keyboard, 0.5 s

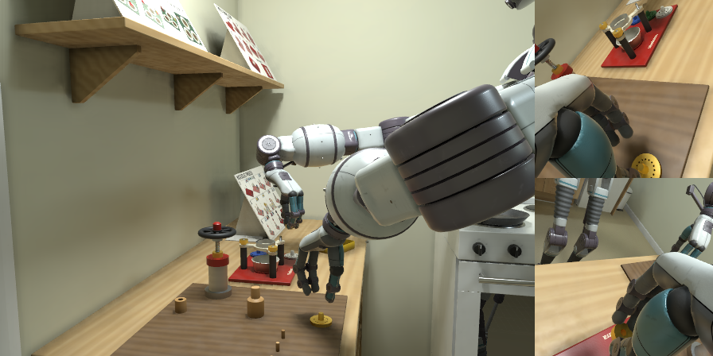R 71 305 1375, 0 100 -1, 43 -1 -90, 17, tips 22 38 153, 33 75 155, 9 76 155. L 118 371 963, -1 100 -1, 59 0 -81, 40, tips 21 -28 153, 34 -88 154, 9 -88 154. Base. Camera 457, 0 12 99, 100 1 0

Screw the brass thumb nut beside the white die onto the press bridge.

R> a23 f4 s5 q20 x16 index 1 0 0
